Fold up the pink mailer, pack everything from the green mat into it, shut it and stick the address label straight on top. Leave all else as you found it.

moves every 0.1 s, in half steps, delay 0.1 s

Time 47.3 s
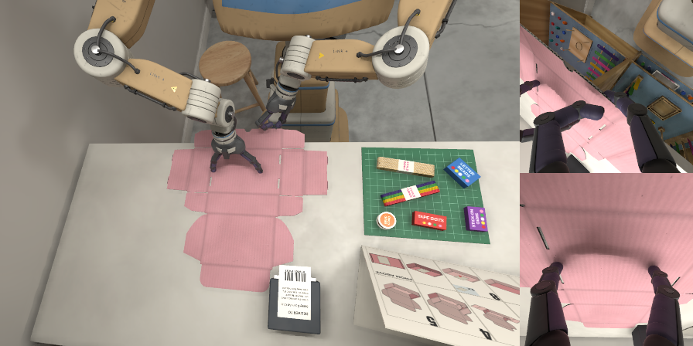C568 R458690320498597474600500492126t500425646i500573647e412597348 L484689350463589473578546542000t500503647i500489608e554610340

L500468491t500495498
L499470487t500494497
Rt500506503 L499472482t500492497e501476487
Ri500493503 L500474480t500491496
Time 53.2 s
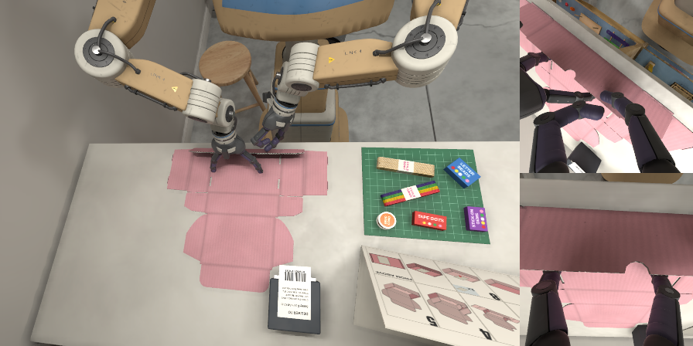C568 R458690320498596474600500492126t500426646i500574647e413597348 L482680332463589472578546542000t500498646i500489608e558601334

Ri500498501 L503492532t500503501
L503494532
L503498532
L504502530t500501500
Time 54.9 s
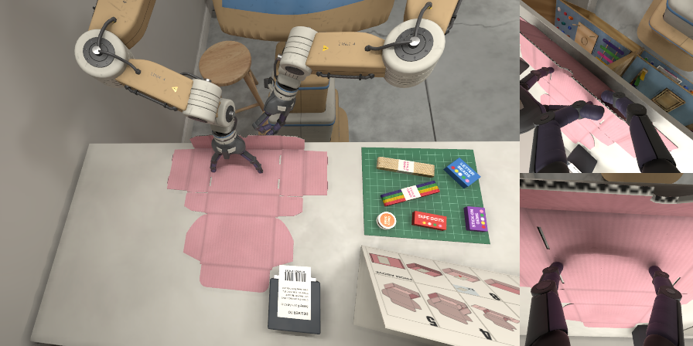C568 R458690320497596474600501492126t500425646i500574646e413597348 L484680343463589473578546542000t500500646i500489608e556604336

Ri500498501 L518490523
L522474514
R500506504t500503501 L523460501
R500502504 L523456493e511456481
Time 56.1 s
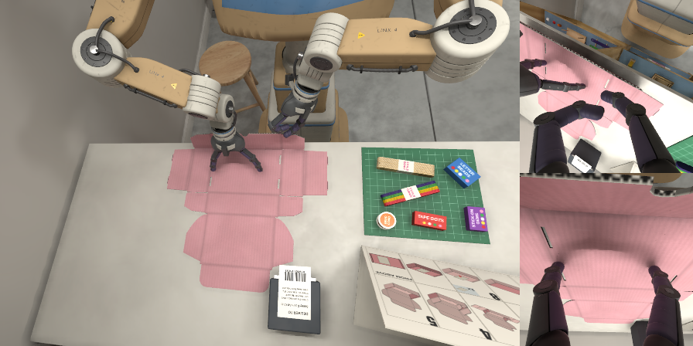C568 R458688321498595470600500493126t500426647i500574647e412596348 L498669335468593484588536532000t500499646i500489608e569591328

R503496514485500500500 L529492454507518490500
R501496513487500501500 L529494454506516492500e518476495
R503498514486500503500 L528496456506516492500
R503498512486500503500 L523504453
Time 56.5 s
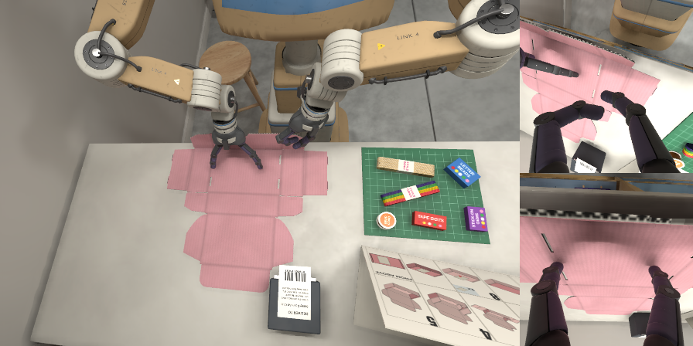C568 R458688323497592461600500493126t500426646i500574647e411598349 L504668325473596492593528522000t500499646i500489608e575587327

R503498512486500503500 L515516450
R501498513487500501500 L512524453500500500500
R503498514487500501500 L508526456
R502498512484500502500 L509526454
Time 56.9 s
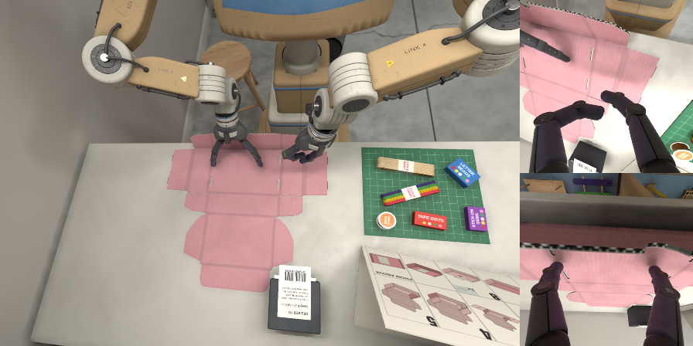C568 R458688325496588453600500493126t500426646i500574647e412601349 L507671315475597495595526518000t500499646i500489608e576587327

R503498512486500503500 L508526451
R502498512488500502500 L509524454
R503498508491500500500 L508524456
R501498507 L509524454
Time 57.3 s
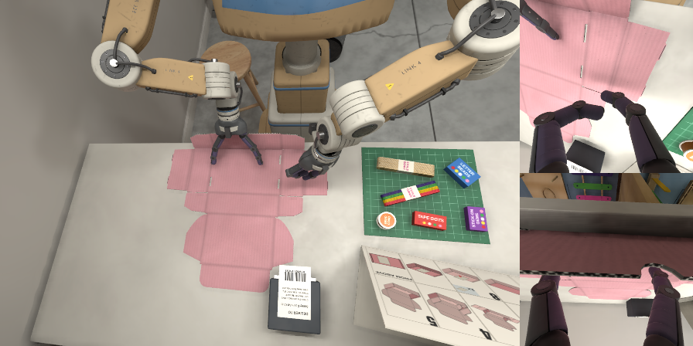C568 R458688327496583445600501493126t500426646i500574647e414605350 L509677305475597495595526518000t500499646i500489608e574589328

R502498505 L508522451
R500500504 L506526457
R500502504 L501530468
R501502503 L498528484
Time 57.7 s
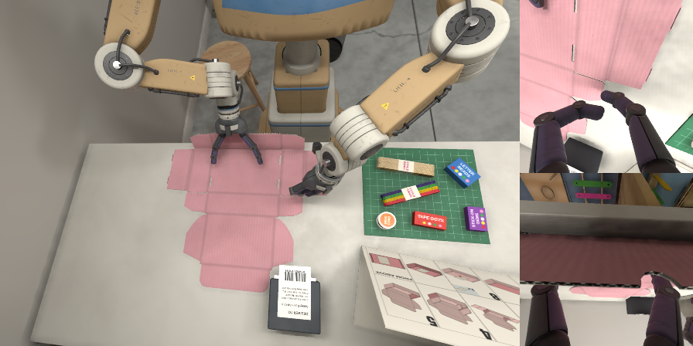C568 R458689327496582443600500493126t500426646i500574647e414606351 L510682295475597496595526518000t500499646i500489608e568592329

L498522495
L499512502
hold
R503496503
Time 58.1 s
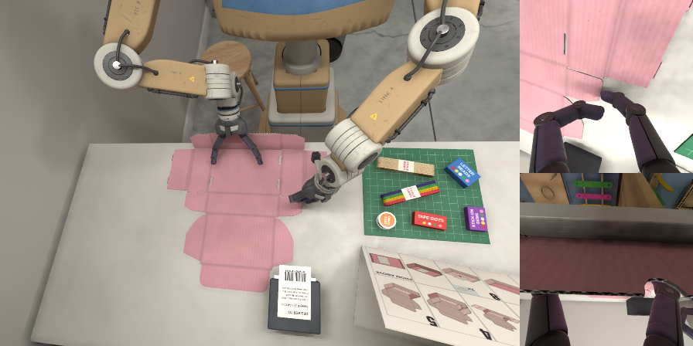C568 R458690327496582443600501493126t500426646i500574647e414606351 L509688292475597495595526518000t500499646i500489608e563596331

hold
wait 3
L505498504
hold
hold
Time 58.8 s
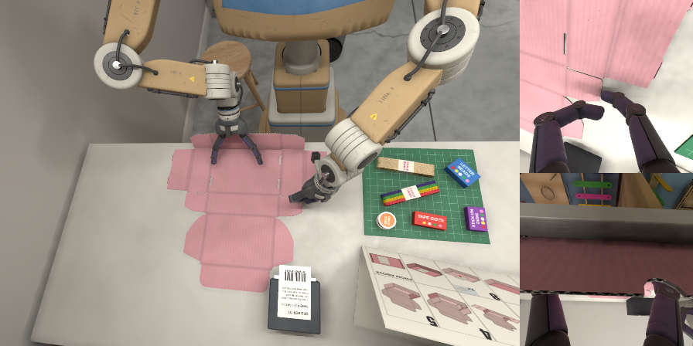C568 R458690327496582443600500493126t500426646i500574647e414606351 L509688292475597495595526518000t500499646i500489608e563596331

hold
R503500503
R503508503
R503514503
hold
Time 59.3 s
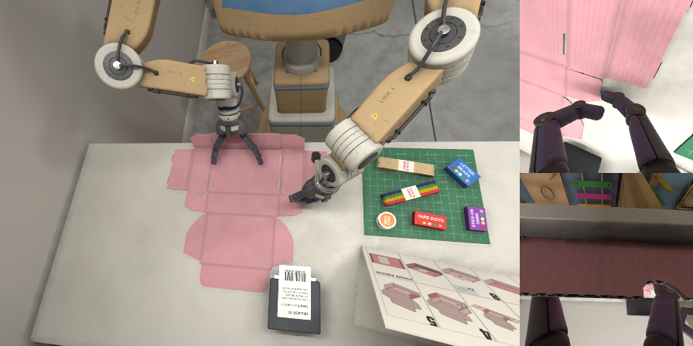C568 R458690327495582443600500493126t500425646i500574647e414606351 L509688292474597495595526518000t500499646i500489608e563596331

L499498502
R500508504
Rt500502501
R500506504
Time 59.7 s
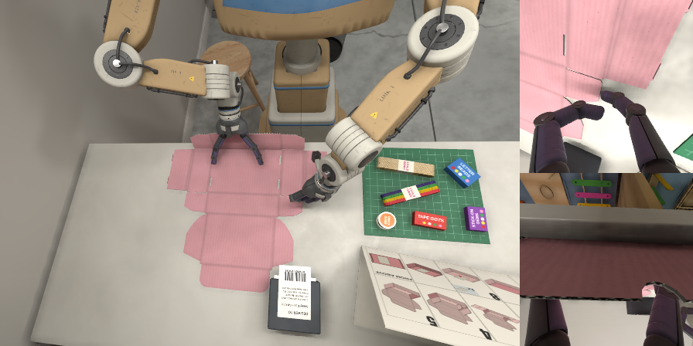C568 R458690327495581442600500493126t500424646i500574646e413606351 L510688293474597495595526518000t500499646i500489608e563596331

Rt500502501
hold
hold
hold
R502504505t500502501 L502498501
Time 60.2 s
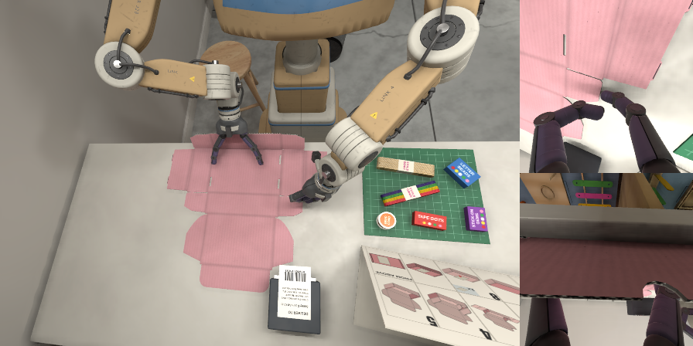C568 R458690327495582442600501492126t500425646i500575646e413607351 L509688293474597495595526518000t500499646i500489608e563596331

Ri500498501 L500502500
L500504500
L498504499
L501502498
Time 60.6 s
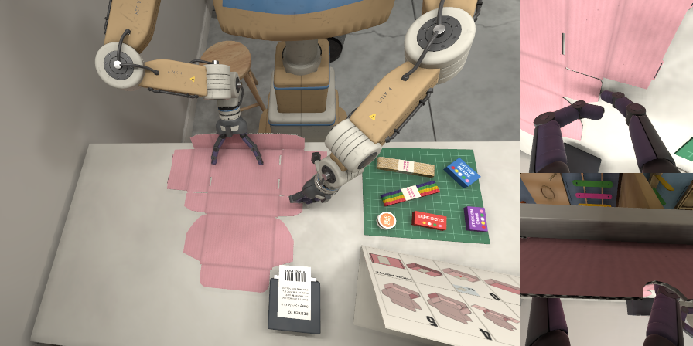C568 R458690327495582443600501492126t500425646i500575646e414607351 L509689292474597495595526518000t500499646i500489608e562596331

Ri500497501 L500502500
L500504500
L500506500
L500504500
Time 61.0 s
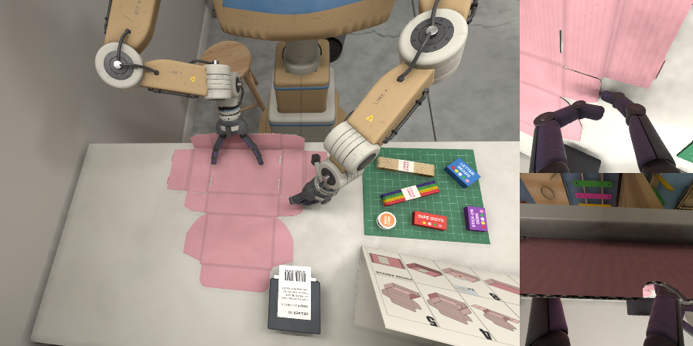C568 R458690327495582443600501492126t500425646i500575646e414607351 L509690292474597495595526518000t500499646i500489608e560597332

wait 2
Ri500497501
hold
Ri500496502
R502506505t500503500 L501500503
hold
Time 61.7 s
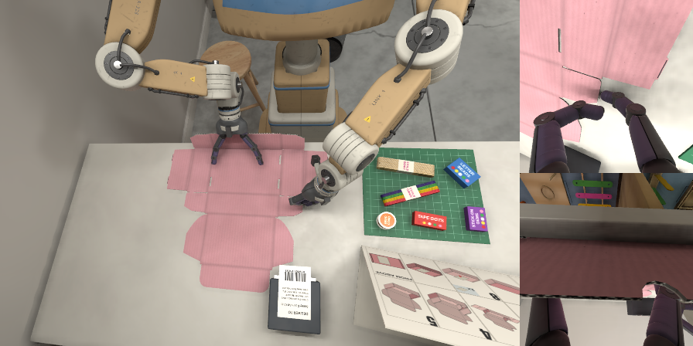C568 R458690327495582443600501492126t500425646i500575646e414607351 L509691291474597495595526518000t500499646i500489608e559598333

L497500503
Ri500495502 L494500504t500501500
L494500504
Rt500504502 L496500505
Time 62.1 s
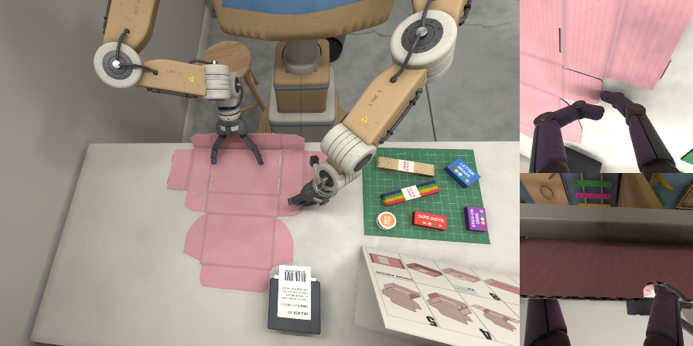C568 R458690327496582442600500493126t500425645i500575647e413606351 L508691291474597495595526518000t500499645i500489608e558598333

L496498505t500502501
Rt500504503
L497500503t500502502
Rt500505502 L497500503
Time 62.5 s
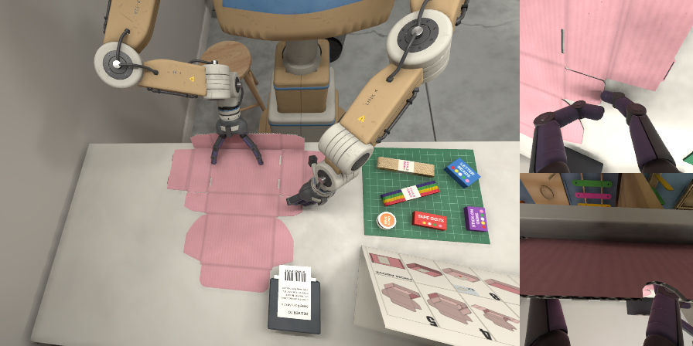C568 R458690327495582442600500493126t500425646i500574647e413606351 L507691291474597495595526518000t500499645i500489608e556598334

L496498505
L496500505t500502502
Rt500505502i500495501 Lt500502501
L498500505
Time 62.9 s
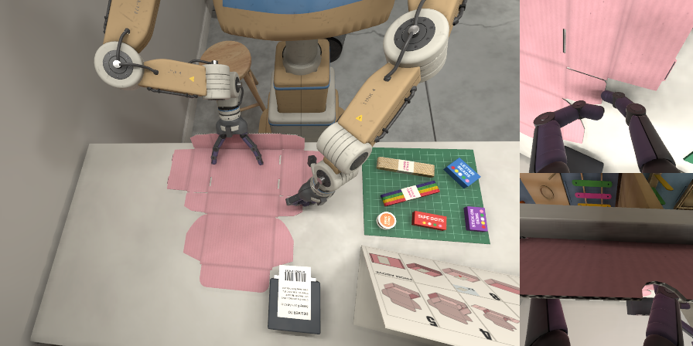C568 R458690327495582442600500493126t500425646i500574647e413606351 L507691291475597495595526518000t500500646i500489608e555598334

hold
Rt500506502i500495502 L498498504
hold
R502508505
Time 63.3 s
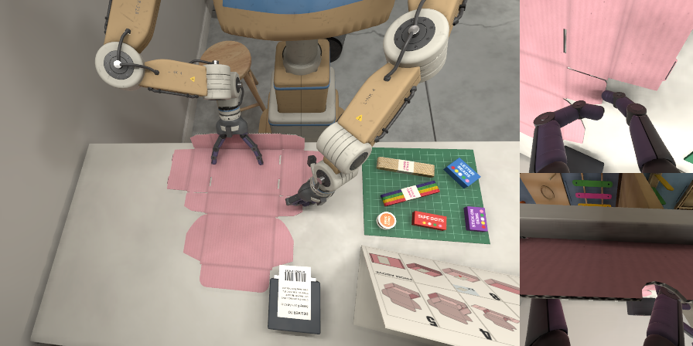C568 R458690327495582442600501492126t500425646i500575646e413607351 L507691291474597495595526518000t500501647i500489608e555598334

R502506505i500494503 L500500504
Lt500499500
Ri500493503
R502504505 L498500505
L496498505
L493498506
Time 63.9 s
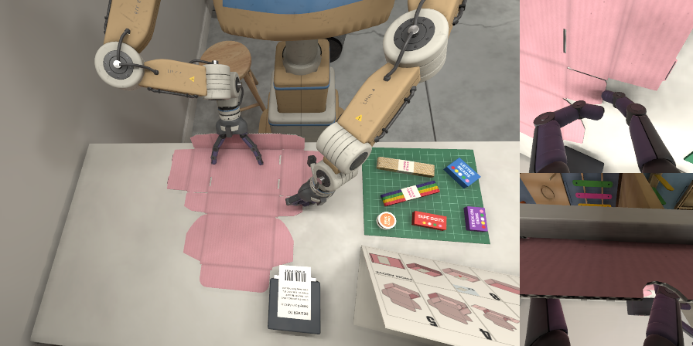C568 R458690327495582443600501492126t500425646i500575646e413607351 L507691291475597495595526518000t500501646i500489608e555598334

Rt500506503i500492503 L493500506t500499500
R502506505 L493500506
L493500506t500497499
L493498506
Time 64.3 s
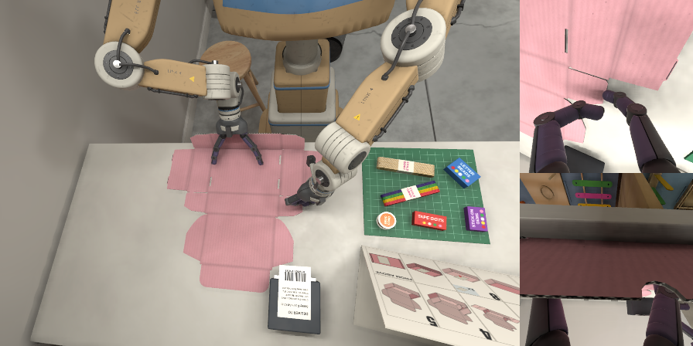C568 R458690327495582442600500492126t500425646i500574647e413607351 L506690291475597495595526518000t500502647i500489608e554598335

hold
Rt500507502 Lt500496498
Lt500495498
hold
Lt500494497
Lt500493497
hold
Lt500493497
Ri500492502 Lt500492496
hold
L495496507
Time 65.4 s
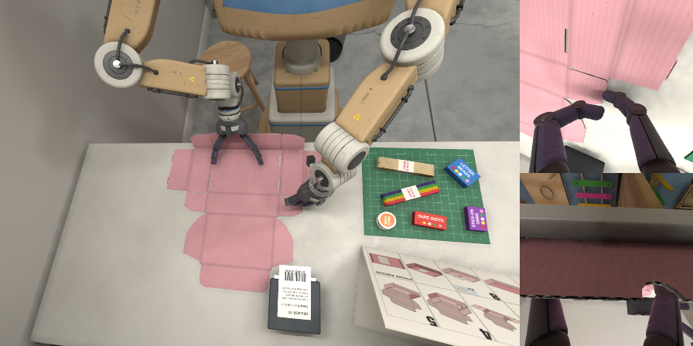C568 R458690327495582442600500492126t500424646i500574646e413607351 L506690291475597495595525518000t500502647i500489608e554598335

R502506505 L495492507t500492496
Rt500508503i500492503 L495488507
L495484507t500492496
L495482507
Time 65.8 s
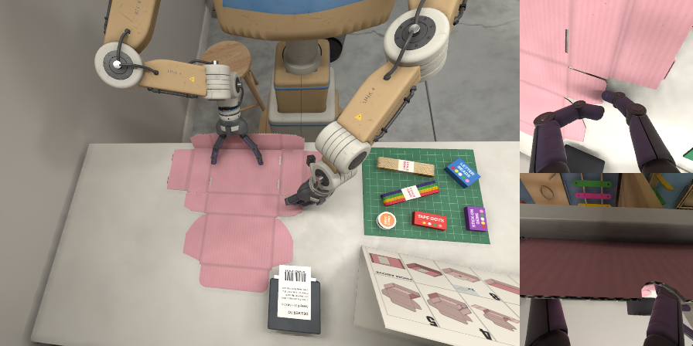C568 R458690327495582442600500492126t500424646i500574646e413607351 L507689291475597495595525518000t500501647i500489608e555598334

L493480506
L493478506
Ri500492504 L491478507t500493496
Rt500509503 L489478506
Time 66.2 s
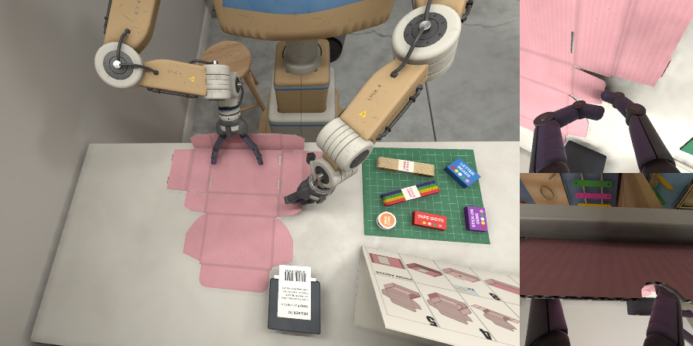C568 R458690327495582442600500492126t500424646i500574646e413607351 L506686291475597495595526518000t500499646i500489608e557595333

L487478505
Ri500492503 L487478505
L485480504t500495497
L486482503
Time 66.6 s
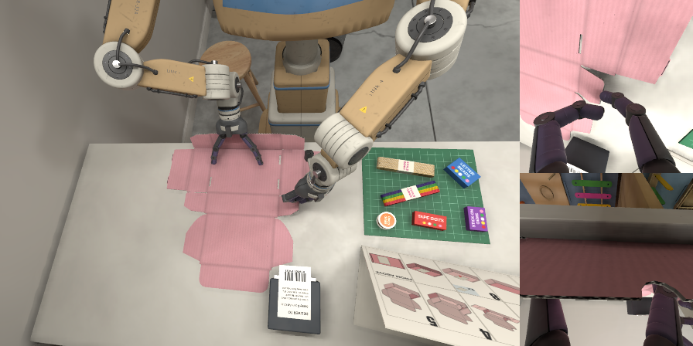C568 R458690327495582442600500492126t500425646i500574647e413606351 L505682292475597495595525518000t500498645i500489608e557593332

Ri500492502 L488486503t500496498
Lt500497499
hold
Lt500499500
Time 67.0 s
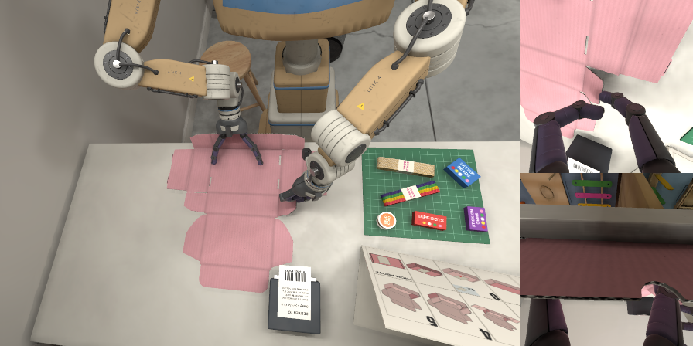C568 R458690327495582442600500492126t500425646i500574647e413607351 L504680292475597495595526518000t500497644i500489608e556592332

hold
Lt500499500
Lt500499500
Lt500499500
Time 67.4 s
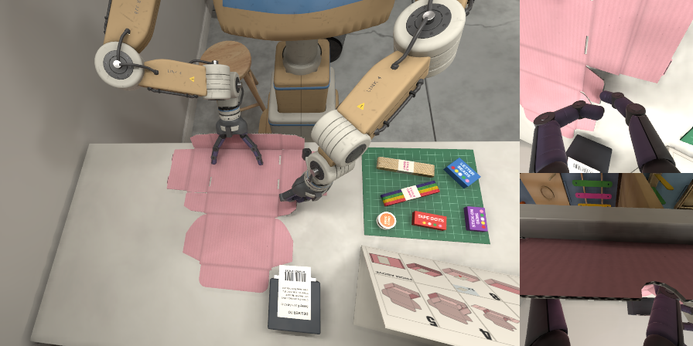C568 R458690327495582442600500492126t500425646i500574646e413607351 L504680292475597495595526518000t500498645i500489608e556592332

Lt500499500
Lt500499500
hold
hold
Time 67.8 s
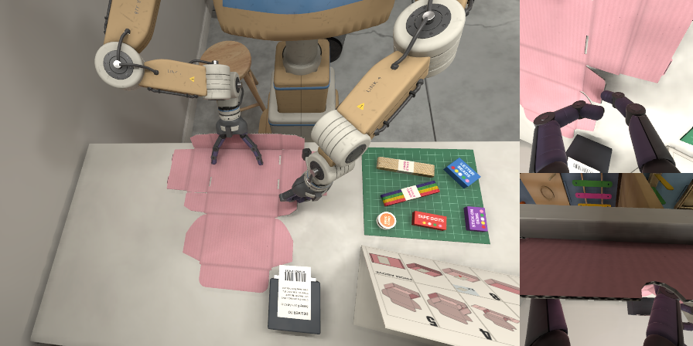C568 R458690327495582442600500492126t500425646i500574646e413607351 L504680291475597495595526518000t500500646i500489608e556592332

hold
L503500503
Rt500509503i500491503 L508504501
Rt500509504 L514512497500500504500
L518518495498498510500t500500499
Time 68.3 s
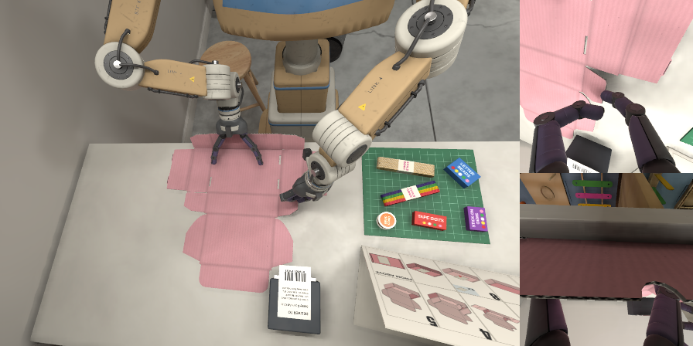C568 R458690327495582442600500492126t500425646i500575646e413607351 L504681292474597495595526518000t500499646i500489608e557592332

L518520495498498514500t500501500
R502504505i500490504 L516520494496498518500t500502500
L509520495496498520500
L505522498496496520500
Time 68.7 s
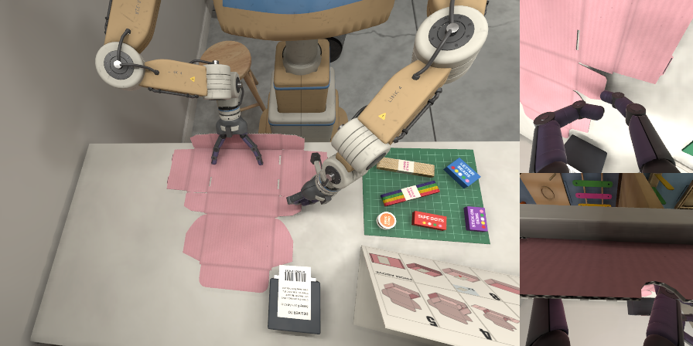C568 R458690327495582443600501492126t500425647i500575646e413607351 L507685290466594493592534518000t500499646i500489608e566596330

Rt500507502 L503520499497496516500
L500514500497498512500
L499506502
Rt500507502
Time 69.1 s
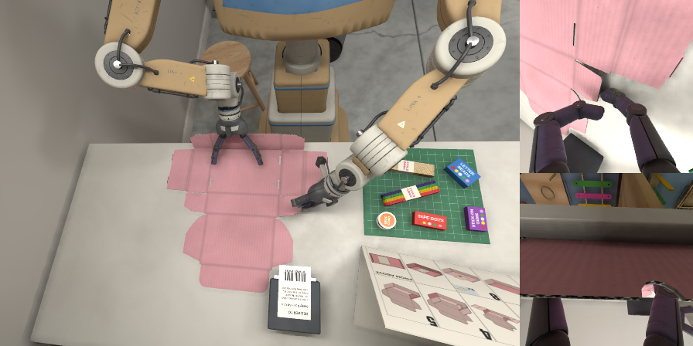C568 R458690327495582443600500492126t500425646i500574647e413607351 L508689289456589491587545520000t500500646i500489608e574601330

hold
Ri500490503
R502506505
hold
L499498502
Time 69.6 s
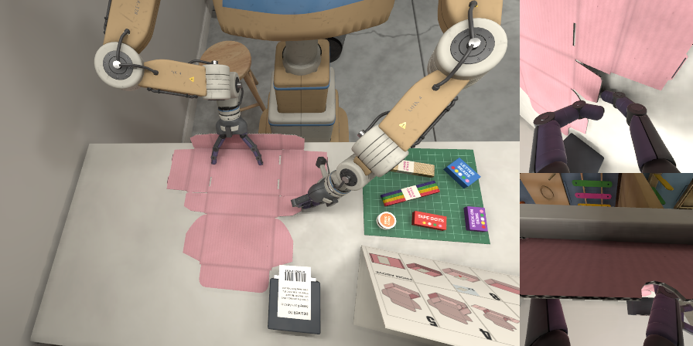C568 R458690327495582442600500492126t500425646i500574647e413607351 L507690289455589490587546519000t500500646i500489608e575602331

hold
hold
hold
L497500503
L493502501
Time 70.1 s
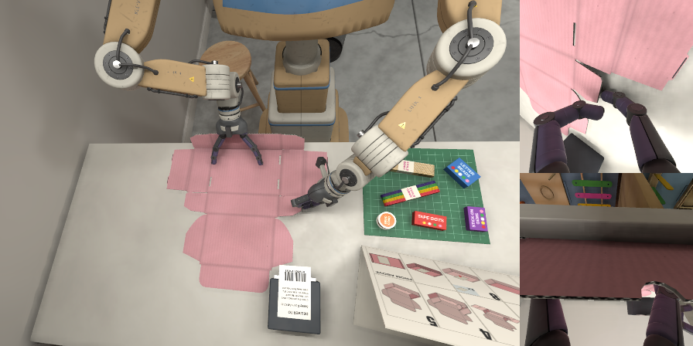C568 R458690327495582442600500492126t500425646i500574647e413607351 L507690289455589490587546519000t500500646i500489608e574602331

L488502503
Rt500508503 L483500504499500502500
R502506505 L481498503
L480496500498498504500
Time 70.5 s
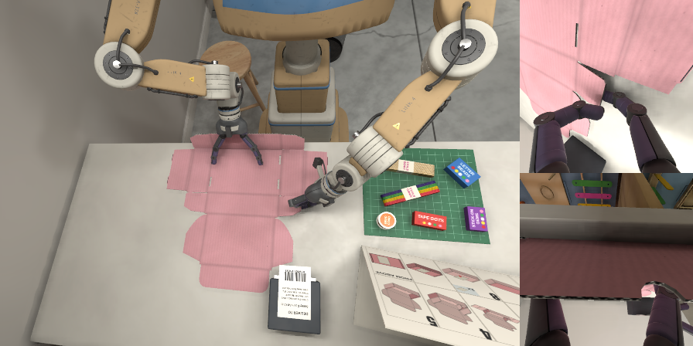C568 R458690327495582442600500492126t500425646i500574647e413607351 L505690289455589490587546519000t500500646i500489608e572603331

L480496500499498508500
L484498502497498512500
L488498502495498515500
L490498502495498522500
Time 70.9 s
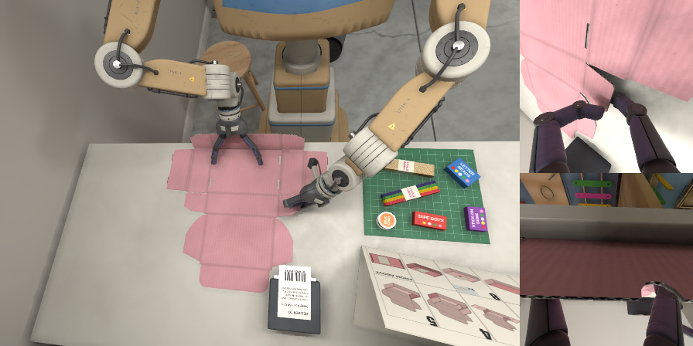C568 R458690327495582442600500492126t500425646i500574646e413607351 L501690289451586489584550520000t500500646i500489608e571604332

L490498502494496524500t500499500
L490496502493496525500
L488496502493496525500
Rt500509504 L488496503493498525500t500499500
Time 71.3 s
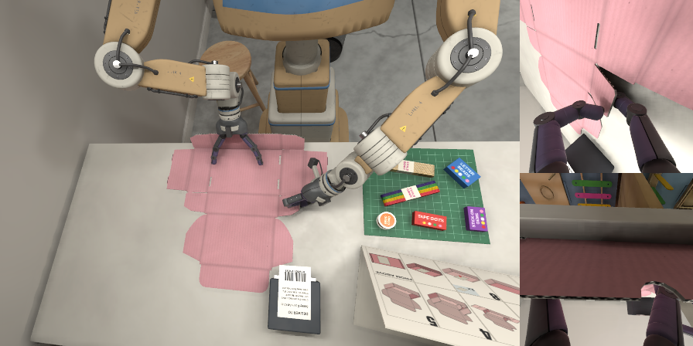C568 R458690327495582442600500492126t500425646i500574647e413607351 L498690289439578484575563519000t500500646i500489608e578609333

Ri500490504 L485498504493498525500
L484496502493498525500
L484496502493498525500
Ri500491503 L480498502492498523500t500497499
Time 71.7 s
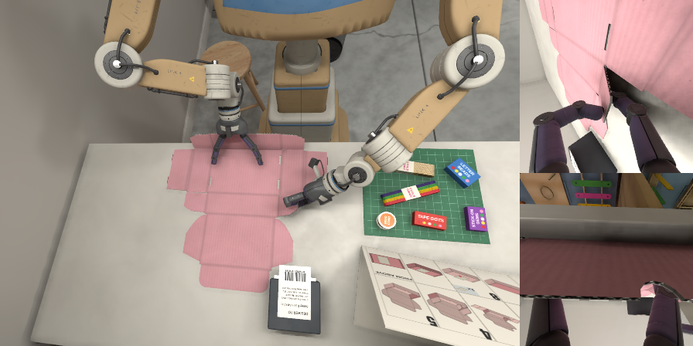C568 R458690327495582442600500492126t500425646i500573647e413607351 L496689289427565480563576518000t500502647i500488608e583615336

Rt500509503 L476498505494498519500t500495498i500501500
Rt500509503 L473498508496498514500t500494498i500502500
Ri500494502 L468498508498500514500t500493497
Rt500509503i500496501 L467498510496500514500
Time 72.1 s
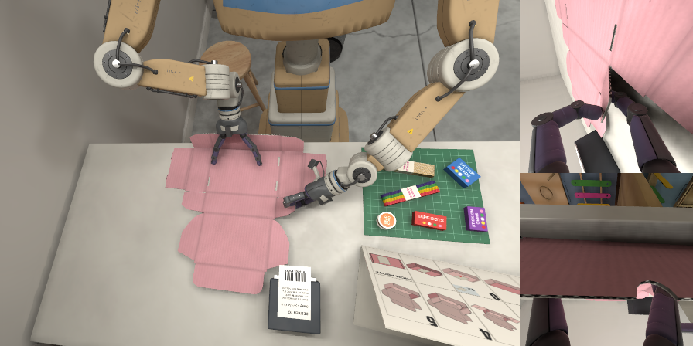C568 R458690327495581442600499491126t500424646i500570648e413606351 L493689288420555476553583516000t500504648i500487609e584620339

Ri500497501 L469496511492504509500t500492496i500503499
Ri500499501 L468496512486508507500t500491496i500504499
Ri500501500 L466496513483512504500t500490495
Rt500512504 L465496515481514503500t500489495
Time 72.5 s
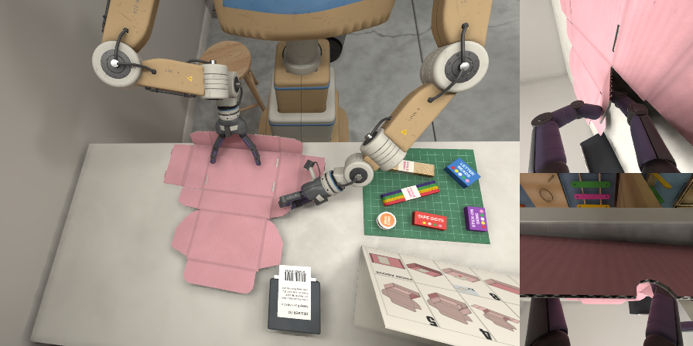C568 R458690328496582442599498490126t500422645i500568649e412606352 L490688288417550474549587510001t500504648i500487609e581622341

Rt500513505i500504499 L469494517480516502500t500488494i500505498
Rt500515506i500506498 L475492517480518500500t500487494
Ri500507497 L477490518481518498500i500506498
Rt500516506i500509497 L477488518483518499500t500486494
